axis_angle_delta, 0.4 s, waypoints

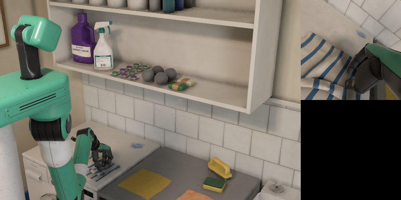R 598 294 25, -3 0 -100, 100 0 -3, 18, tips 22 39 153, 30 77 155, 6 77 154. Camera -658 -972 1124, 74 55 -38, 59 -81 -1

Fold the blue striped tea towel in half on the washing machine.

position: 0.0 0.0 -0.3; rotation: 0.17 -0.24 0.96 0.7; thumb: 0.0 0.0 0.0; index: 0.0 0.0 0.0; middle: 0.0 0.0 0.0
